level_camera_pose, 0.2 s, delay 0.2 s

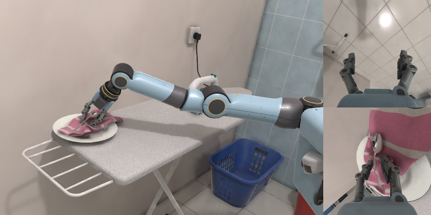R -201 518 1029, -50 85 20, 83 53 -17, 23. L 169 847 510, 1 100 0, 7 0 -100, 104. Camera 1426, 5 39 92, 99 -12 0
R450629507450585520583553483023 L542712377501600500507500400104

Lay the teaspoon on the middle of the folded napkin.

R449629507449584520582555480016
